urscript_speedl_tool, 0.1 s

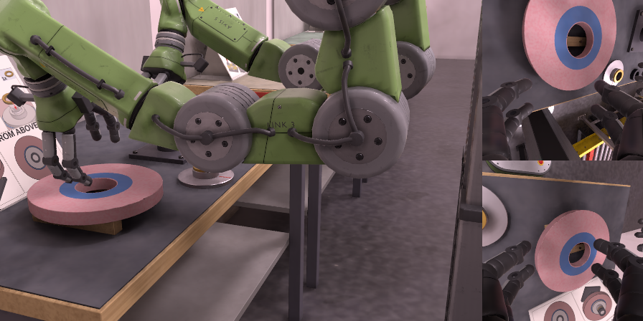R -175 285 1069, -18 88 -45, -32 -48 -81, 79, tips 18 -47 147, 18 48 147, -18 48 147, -18 -48 147. L -252 286 870, 18 88 45, 32 -48 82, 79, tips 18 48 147, 18 -47 147, -18 -48 147, -18 48 147. Base. Camera 439, -1 33 95, 100 2 0

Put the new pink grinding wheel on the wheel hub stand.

speedl(in_tool([-0.020, -0.007, 0.011, 0.00, 0.00, 0.00]), a=5) # right
rq_move(94) # right
set_thumb([0.000, 0.000, 0.000]) # right
set_index([0.000, 0.000, 0.000]) # right
set_middle([0.000, 0.000, 0.000]) # right
set_ring([0.000, 0.000, 0.000]) # right
speedl(in_tool([0.020, -0.018, 0.007, 0.00, 0.00, 0.00]), a=5) # left
rq_move(95) # left
set_thumb([0.000, 0.000, 0.000]) # left
set_index([0.000, 0.000, 0.000]) # left
set_middle([0.000, 0.000, 0.000]) # left
set_ring([0.000, 0.000, 0.000]) # left
set_base([0.000, 0.000, 0.00])
